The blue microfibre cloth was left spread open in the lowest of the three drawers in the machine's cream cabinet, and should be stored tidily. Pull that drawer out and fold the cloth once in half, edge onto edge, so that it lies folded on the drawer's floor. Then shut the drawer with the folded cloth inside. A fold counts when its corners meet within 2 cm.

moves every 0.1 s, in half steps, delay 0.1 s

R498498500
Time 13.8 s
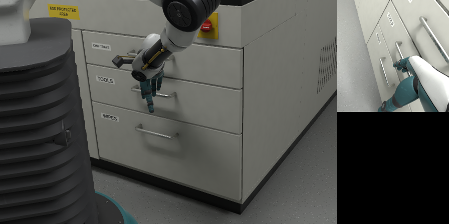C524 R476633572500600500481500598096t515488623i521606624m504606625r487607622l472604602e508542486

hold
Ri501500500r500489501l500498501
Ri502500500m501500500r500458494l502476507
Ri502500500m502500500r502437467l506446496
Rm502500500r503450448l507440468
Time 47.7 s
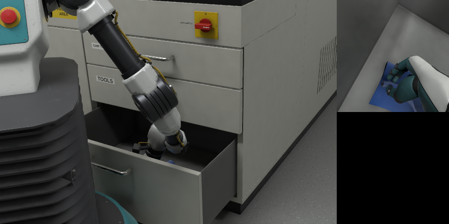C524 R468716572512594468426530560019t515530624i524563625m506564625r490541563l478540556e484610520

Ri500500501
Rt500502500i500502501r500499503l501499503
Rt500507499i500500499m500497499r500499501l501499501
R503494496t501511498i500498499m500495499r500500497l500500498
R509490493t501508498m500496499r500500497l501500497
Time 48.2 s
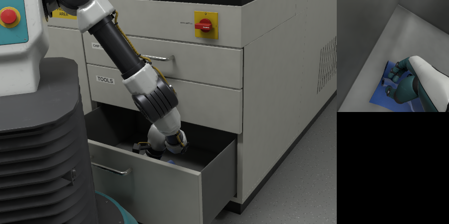C524 R468716572512594468426530560013t515535623i524565625m506562624r490540564l479539558e484610520

R513486490t500503499r500500497
R516484486t500499500r500500497l501501498
R518482486t499497501i500501500
R520478487t500497501m500501500r500501498l500501499
R518472488t500497501r500501500
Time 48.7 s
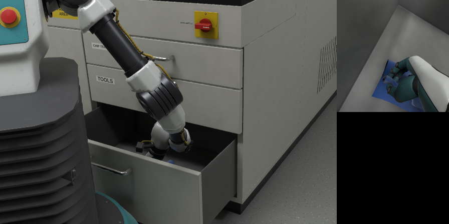C524 R473713569512594468426530560011t515536623i524564625m506560624r490541560l479540555e488606517

R513464492m500501501r500500501l500500501
R508452497500498502500t500498501i500501501r500500502l500499502
R500436500502496502500r500500502
R492420501504490503500r500500502l500499502
R484408500505482505500i500499500
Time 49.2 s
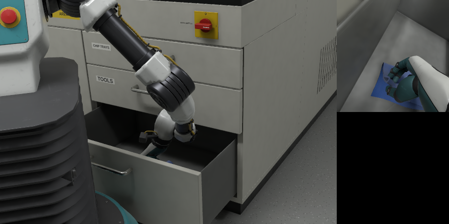C524 R474703569512594469425529559015t515533624i524565626m506561625r491541562l479539556e495600515

R480406499505476505500t500496500m500503500r499500502l500500502
R478412499505476505500
R482426502501480504500r500500502l500500502
R489440509495486505500
R497460510491490505500
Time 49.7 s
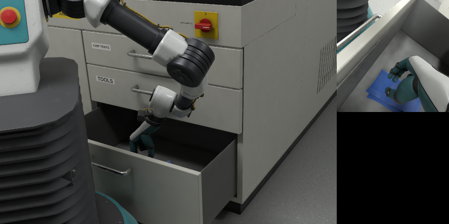C524 R470683569513596474415524546020t515529624i524564626m506564625r490541565l478539559e508585516

R499478508r500499501
R500490502498498502500
hold
hold
hold
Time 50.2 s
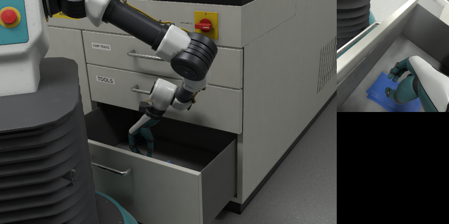C524 R470680570512595471413524542020t515529624i524564626m506564625r490540566l478539560e510582519

hold
R498498498
hold
R498498500
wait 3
R504504501506508501500t500488500i500512500m500512500
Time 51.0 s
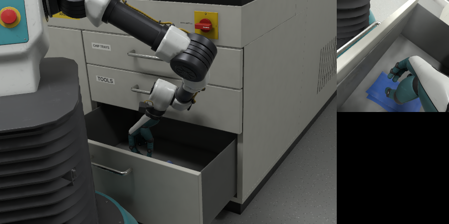C524 R469680570512595471413524542020t515529624i524564626m506564625r490540566l478539560e510583519

R508510503510516503500t500487500m500513500
R512516504514524504500i500510500
R515520508516528504500
R524524513516532504500
R534526519514536504500
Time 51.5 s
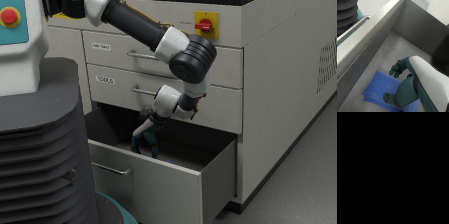C524 R472685573504598479422516560045t515517624i524577626m506577625r490540566l478539560e508583514

R539528523511538506500
R541530528511538510500
R540532532511538512500
R538530533508538513500
R536530533509538511500
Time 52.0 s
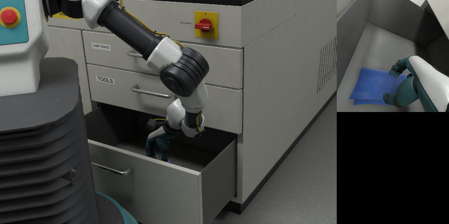C524 R481693580491599487444505583046t515517624i524577626m506577625r490540566l478539560e502591510

R534530533509540511500
R534530531509540509500
R536530529509540509500
R537530527509538507500
R537530525509538507500
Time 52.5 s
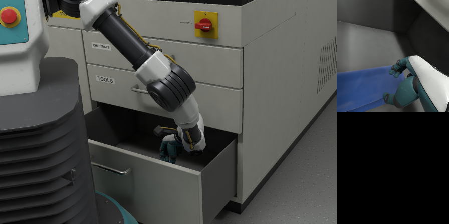C524 R490701588480598499473496596046t515517624i524577626m506577625r490540566l478539560e493601512

R537528527509538505500
R535528527509538505500
R527532524509534505500
R522536519507528505500
R513536512506518503500
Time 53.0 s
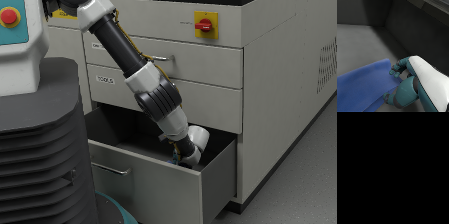C524 R497709594475596512502488599046t515517624i524577626m506577625r490540566l478539560e484609517

R505532505
R500518500
R500506500
hold
hold
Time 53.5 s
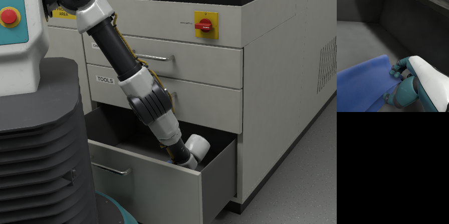C524 R498714595476596514506487599046t515517624i524577626m506577625r490540566l478539560e480613523

hold
hold
hold
R500494498
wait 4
R500500500498502500500
R498504500496502501500
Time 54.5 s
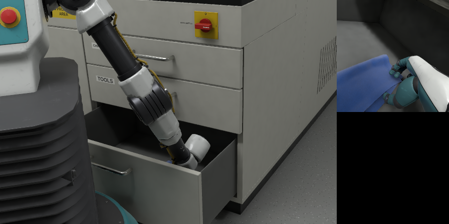C524 R498714595476596514506487599046t515517624i524577626m506577625r490540566l478539560e480613522

R498508502496502501500
R498508502496502501500
R500508502496502499500
R500510500
R500510500
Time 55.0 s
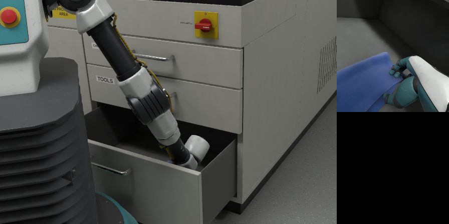C524 R498717595475596511508491599046t515517624i524577626m506577625r490540566l478539560e479614525

R498510500
R500508498
R500508498
R498494498
hold
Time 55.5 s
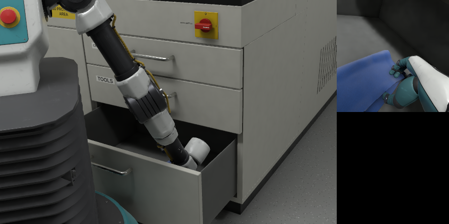C524 R498719595475596511508491599046t516516624i524577626m506577625r490540566l478539560e477615530

Rt498501501
hold
Rm500500501
hold
Rt499493500i500506500m500507501
R500498502498500500500t499487499i500510500m500513500
R501496504t499486499m500514500
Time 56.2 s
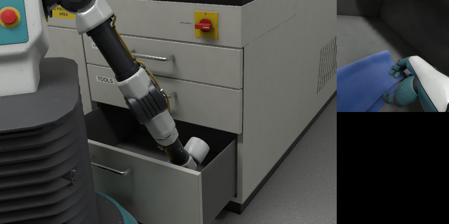C524 R498719595475596511508491599050t515515625i524580626m506580626r490540566l478539560e477615529

R501496506t500487499m500511499
R501498504t500491499m500507499
R499498506
R499496506498500500500t500501500m500501500
R499496506t500511501i500497500m500495500r500501498l501500499
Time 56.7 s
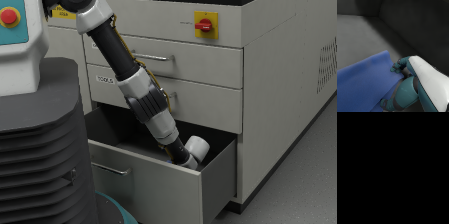C524 R498719597475596510508492599074t515501624i524587626m507593625r490540566l478539560e477615530

R499496506t501519500i500493500m500491500r500500497l501500497
Rt501520500i499492500m500490500r500500497
Rt500514499i499493500m500491500r500500497l501500497
Rt500506499i500494499m500493500r500500497
Ri500494500m500494500r500500497l500500498
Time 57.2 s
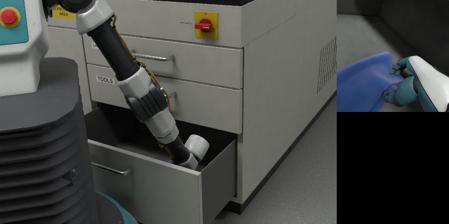C524 R498719598475597509508493599042t516523624i523578626m507582625r490540562l479539556e477615531

Rr500500497l500500498
Rt499499501r500501498l500501498
Rm500498500r500501500l500501500
R500496500t499497501i501501500m500500501
R500498502502500500500t500488501i501510500m500508501r500500502l500500502
R499498506t500480500i501518500m500515500l501498503
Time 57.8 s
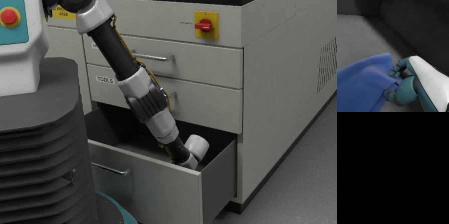C524 R498719598475597509508493599037t515523624i523573626m507577625r491541560l479540554e477615531

R497496508t500480500i500518500m500515500r500500502l501498503
R497496506t499482499m499512500r499500502l500499503
R499498506t499487499m499508500
R501498508498500500500t499491499r500500502
R499498508r500500502l500501501
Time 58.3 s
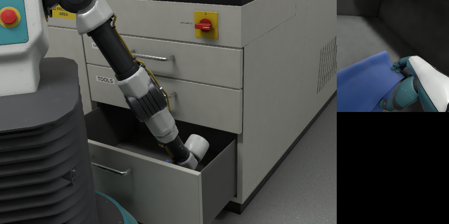C524 R498719599475596510508492599082t516498624i524593626m506596625r490540563l479538558e477615534

R499496506t499505500m500498500r500500502
R499496506500500500500t499514501i500496500m500493500r500500499l500501499
R499488508t500521501i499493501m500490500r500500497l501500497
R499478508t500518501i499493501m500491500l501501497
R498466502t500510500i500495500m500494500r500500497
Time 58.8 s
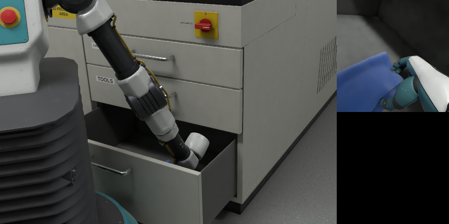C524 R499718601475597508508494600063t516510625i523588626m506589625r490540563l479539557e478615533

R496460497t499503499i500496499m500496500r500500497l501501498
R491456489502496500500t499485499i501507499m500507500r500500505l500500502
R485452480504490503500t499483499i501510499m500509500
R476452467508480503500r500500505
R469454460510470503500i500503500l500500502
